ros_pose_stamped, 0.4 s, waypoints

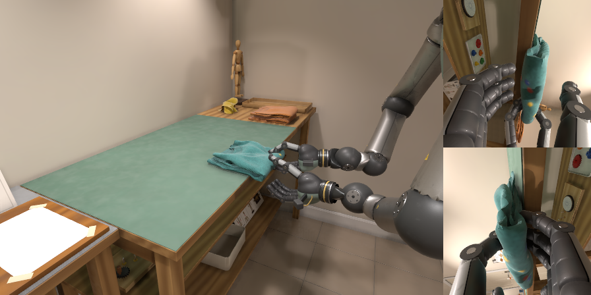R 524 -59 834, 98 17 -10, -10 0 -100, 8, tips 0 -16 147, 23 12 147, 0 10 143, -23 13 147. L 476 59 806, 97 -20 -14, 14 1 99, 71, tips 0 77 144, 23 -11 146, 0 -11 146, -23 -12 147. Base. Camera 256 780 1207, 46 -81 -36, -87 -49 -1
right_pose: {position: {x: 0.5237, y: -0.0587, z: 0.8339}, orientation: {x: -0.564, y: 0.481, z: -0.428, w: 0.518}}
right_gripper: {position: 0.0085}
right_thumb: {thumb_x: 0.0000, thumb_y: -0.0159, thumb_z: 0.1466}
right_index: {index_x: 0.0230, index_y: 0.0115, index_z: 0.1465}
right_middle: {middle_x: 0.0000, middle_y: 0.0102, middle_z: 0.1430}
right_ring: {ring_x: -0.0230, ring_y: 0.0127, ring_z: 0.1472}
left_pose: {position: {x: 0.4762, y: 0.0593, z: 0.8062}, orientation: {x: 0.577, y: 0.487, z: 0.406, w: 0.515}}
left_gripper: {position: 0.0709}
left_thumb: {thumb_x: 0.0000, thumb_y: 0.0772, thumb_z: 0.1445}
left_index: {index_x: 0.0230, index_y: -0.0113, index_z: 0.1465}
left_middle: {middle_x: 0.0000, middle_y: -0.0114, middle_z: 0.1465}
left_ring: {ring_x: -0.0230, ring_y: -0.0117, ring_z: 0.1466}
base: {forward: 0.0000, left: 0.0000, turn_left: 0.000}

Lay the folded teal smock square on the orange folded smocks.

right_pose: {position: {x: 0.5235, y: -0.0584, z: 0.8338}, orientation: {x: -0.563, y: 0.480, z: -0.428, w: 0.518}}
right_gripper: {position: 0.0000}
right_thumb: {thumb_x: 0.0000, thumb_y: 0.0037, thumb_z: 0.1369}
right_index: {index_x: 0.0230, index_y: 0.0108, index_z: 0.1463}
right_middle: {middle_x: 0.0000, middle_y: -0.0026, middle_z: 0.1394}
right_ring: {ring_x: -0.0230, ring_y: 0.0108, ring_z: 0.1465}
left_pose: {position: {x: 0.5289, y: 0.0605, z: 0.8081}, orientation: {x: 0.564, y: 0.485, z: 0.427, w: 0.514}}
left_gripper: {position: 0.0714}
left_thumb: {thumb_x: 0.0000, thumb_y: 0.0781, thumb_z: 0.1447}
left_index: {index_x: 0.0230, index_y: -0.0112, index_z: 0.1471}
left_middle: {middle_x: 0.0000, middle_y: -0.0113, middle_z: 0.1471}
left_ring: {ring_x: -0.0230, ring_y: -0.0112, ring_z: 0.1472}
base: {forward: -0.0001, left: 0.0000, turn_left: 0.000}
